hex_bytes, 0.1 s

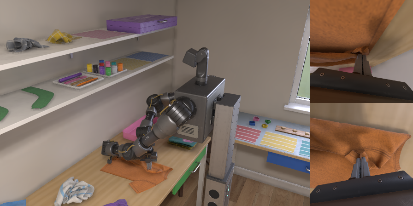R -19 1119 1576, 6 99 13, 99 -5 -11, 3. L -247 1120 1721, 9 75 66, -86 -27 42, 1. Base. Camera 1152, 1 38 92, 100 -2 0

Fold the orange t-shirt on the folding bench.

800800800800800800FFF800800800800800800FE4800800800
